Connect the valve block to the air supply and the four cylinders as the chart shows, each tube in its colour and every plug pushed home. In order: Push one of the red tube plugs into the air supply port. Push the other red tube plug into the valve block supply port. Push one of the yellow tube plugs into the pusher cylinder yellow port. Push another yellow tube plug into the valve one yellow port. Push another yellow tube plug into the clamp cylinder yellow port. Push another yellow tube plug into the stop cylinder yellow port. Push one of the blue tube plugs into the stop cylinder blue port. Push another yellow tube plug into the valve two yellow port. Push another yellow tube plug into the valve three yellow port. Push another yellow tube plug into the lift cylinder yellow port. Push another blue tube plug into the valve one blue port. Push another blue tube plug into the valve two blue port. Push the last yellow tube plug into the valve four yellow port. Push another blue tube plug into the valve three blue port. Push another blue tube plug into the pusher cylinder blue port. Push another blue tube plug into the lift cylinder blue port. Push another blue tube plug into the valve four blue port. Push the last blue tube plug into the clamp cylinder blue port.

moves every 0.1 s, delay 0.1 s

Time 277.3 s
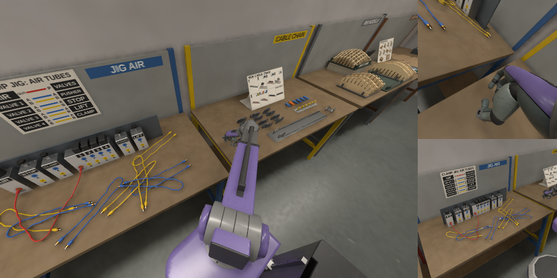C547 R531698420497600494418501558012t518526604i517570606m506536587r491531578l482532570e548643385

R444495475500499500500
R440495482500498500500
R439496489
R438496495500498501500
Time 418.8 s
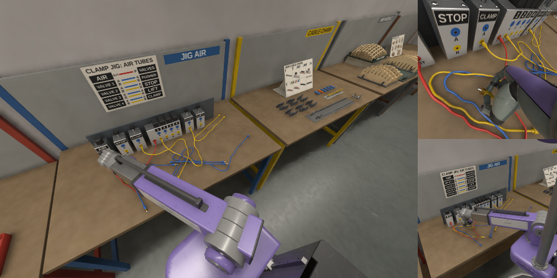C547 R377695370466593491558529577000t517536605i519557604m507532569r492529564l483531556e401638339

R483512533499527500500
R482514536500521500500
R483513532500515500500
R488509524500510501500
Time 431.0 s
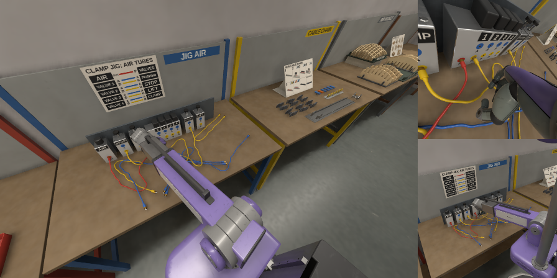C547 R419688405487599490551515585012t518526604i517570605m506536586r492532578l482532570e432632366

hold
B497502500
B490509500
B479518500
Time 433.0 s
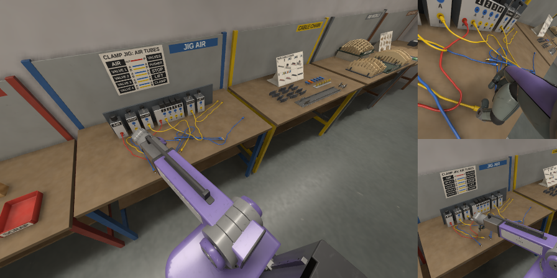C546 R416686407487599490552515584012t518526604i517570605m506536586r492532578l482532570e429630368

R506499508501497500500
R512499517502494499500
R519500528502490499500
R523501534503487499500
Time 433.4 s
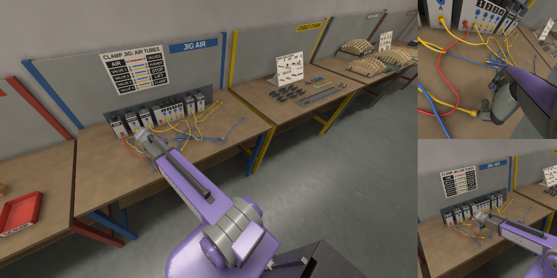C546 R420687412488599491546513588012t518526604i517570605m506536586r492532578l482532570e433631372

R527502540504485499500
R529502543505484499500
R530503545505484499500
R530505544505484499500
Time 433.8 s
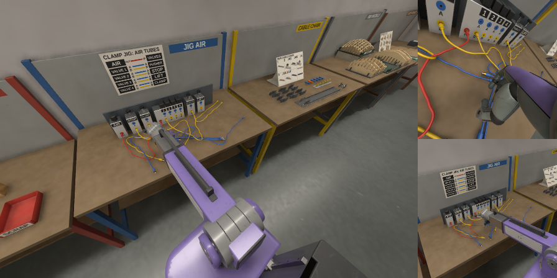C546 R430688428491599493528509596012t518526604i517570605m506536586r492532578l482532570e444632383

R530509543505484500500
R529512541505484500500
R527513537505486500500
R523512533504488500500
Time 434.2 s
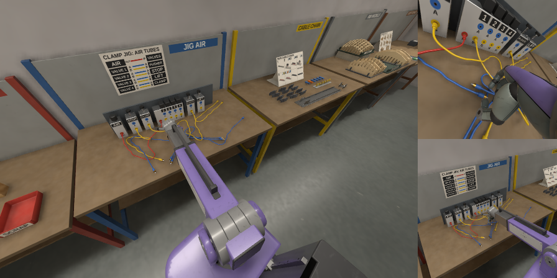C546 R440692443493600497508503600012t518526604i517570605m506536586r492532578l482532570e457637394

R518510525503491500500
R513507519502493500500
R507503510
hold
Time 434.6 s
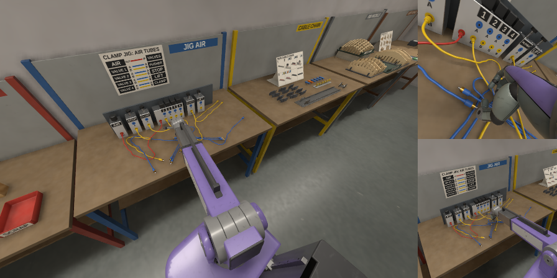C546 R446695451493600499498501600012t518526604i517570605m506536586r492532578l482532570e463640401

hold
R501499499
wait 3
R500500499
hold
hold
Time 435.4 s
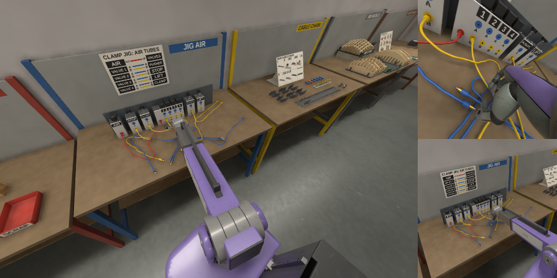C546 R446695451493600499498501600012t518526604i517570605m506536586r492532578l482532570e463641401

hold
R499499500t500502500i500498500
R492502500499500500500i501498499
R484505500497499500500t500507498i501493497m500499498r500499497l501500499
R475509501495499500500t500502500i500498500m500500501r499500500l500500501
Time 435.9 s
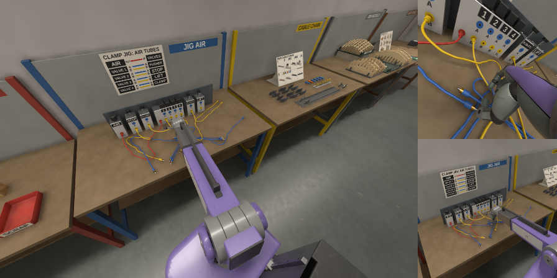C546 R443696451493600498498502600008t518529604i518567605m506536586r492531578l482532570e460641402

R471511502495499500500t500503499i500495499m500500499r500499499l501500500
R468512502494499500500t500497501i500501501m500501501r500500501l500500502
R469512501494499500500t500499501
R475514500495499500500
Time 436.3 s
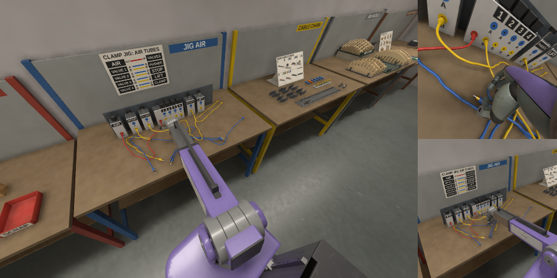C546 R432701452494599490497510599006t518529604i518565605m506536586r491531578l482532570e451644407

R482516500497499500500
R491515499
R496511499
R499506499
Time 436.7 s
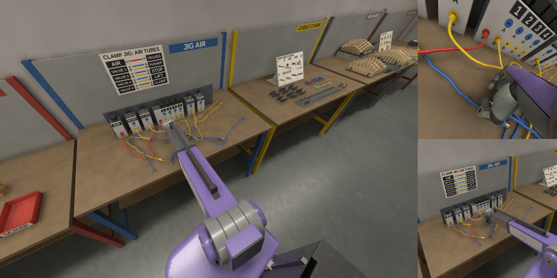C546 R427706452494599487496512599006t518530604i518566605m506537586r491531579l482532571e446648409

R501503500
R504502500
R507501500i499501501
R508500499i499502502
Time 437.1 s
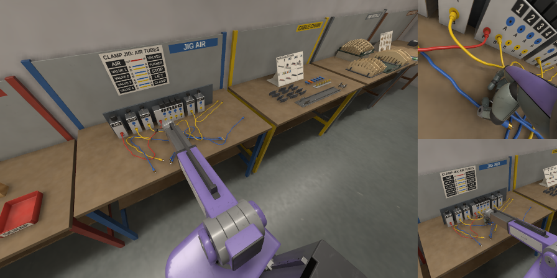C546 R427707452494599488496512599006t518530604i518564604m506537586r491531579l482532571e447649409

R507500499
R506501497i499503502
R506501496i499503502
R507500495
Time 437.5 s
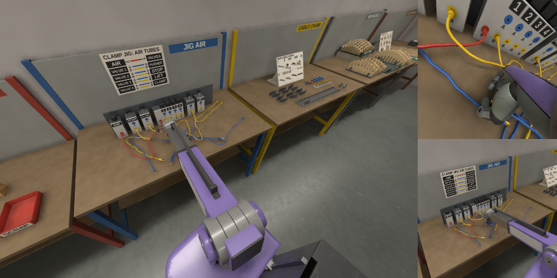C546 R429707452494599488496512599006t518530604i518565604m506537586r491531579l482532571e448649408

R508500495i499503502
R509501495t500499499
R510501496
R510501498t499499500i499502502
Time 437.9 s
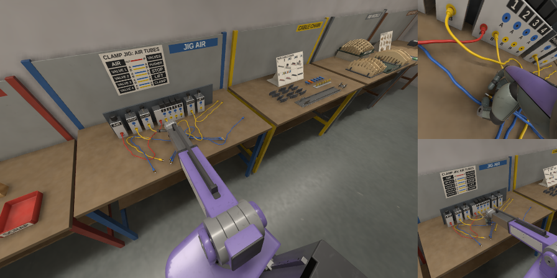C546 R432707450494599488496512599007t518529603i518566605m506537586r491531579l482532571e451649407

R511500499
R510501500
R510501500
R507501500
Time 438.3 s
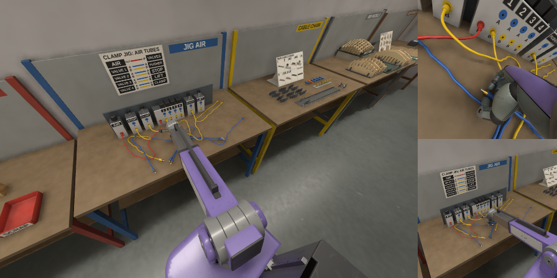C546 R435707450494599488496512599007t518529604i518566605m506537586r491531579l482532571e453648406

hold
hold
hold
hold
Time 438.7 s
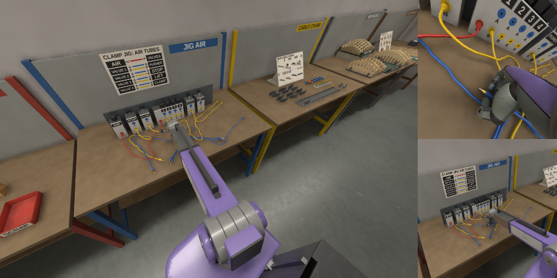C546 R435707450494599488496512599007t518529604i518566605m506537586r491531579l482532571e454648406

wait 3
Ri499502501
hold
R503501500t500503500i500498500
R505503499t500505500i501495499
R506504499
